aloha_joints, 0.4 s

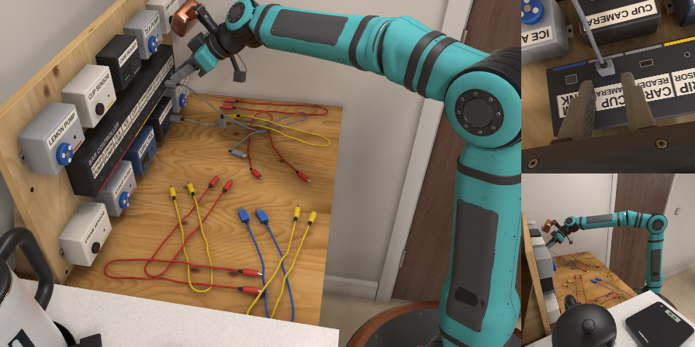R joints 59 6 95 45 43 -61, 565 -624 174, 73 -28 -62, 36 93 0, 27. Camera 555 428 738, -13 -75 -65, -98 18 -1
[1.027, 0.104, 1.660, 0.782, 0.754, -1.073, 0.25]

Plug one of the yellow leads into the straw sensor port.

[1.028, 0.095, 1.664, 0.775, 0.757, -1.063, 0.25]
